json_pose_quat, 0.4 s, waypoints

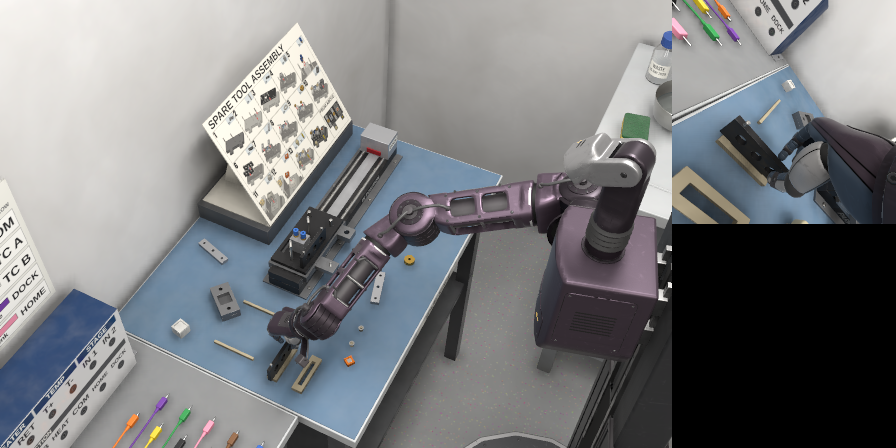R 604 0 898, -4 -18 -98, 97 -25 0, 9, tips 13 24 104, 13 55 105, 5 37 62, -8 34 55, -18 33 50. Base. Camera 265 920 2391, 16 -64 -75, -98 -22 -2
{"arm": {"position": [0.604, 0.000, 0.898], "rotation": [0.057, 0.788, 0.609, -0.073], "gripper": 0.009, "thumb": [0.013, 0.024, 0.104], "index": [0.013, 0.055, 0.105], "middle": [0.005, 0.037, 0.062], "ring": [-0.008, 0.034, 0.055], "little": [-0.018, 0.033, 0.050]}, "base": [0.000, 0.000, 0.000]}

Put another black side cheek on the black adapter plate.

{"arm": {"position": [0.603, 0.000, 0.897], "rotation": [0.057, 0.790, 0.606, -0.073], "gripper": 0.003, "thumb": [0.013, 0.028, 0.104], "index": [0.013, 0.051, 0.105], "ring": [-0.009, 0.034, 0.054], "little": [-0.018, 0.033, 0.048]}}
